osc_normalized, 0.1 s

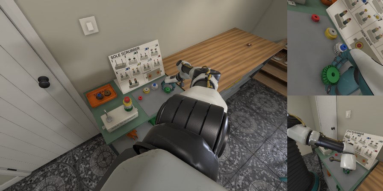R 208 -693 29, 0 1 -100, 98 19 0, 49, tips 15 14 124, 24 78 125, 6 78 125, -9 41 61, -20 39 55. Base. Head -57 52. Camera 30 -70 750, 33 -51 -79, -84 -54 0

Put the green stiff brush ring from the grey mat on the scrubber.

[0.036, 0.026, 0.089, -0.004, -0.004, 0.020, 0.28, 0.000, 0.000, 0.000, 0.000, 0.000, 0.000, 0.000, 0.000, 0.000, -0.003, 0.000, -0.006, -0.001, 0.000, -0.007, 0.000, 0.000, 0.000, 0.000, 0.000]
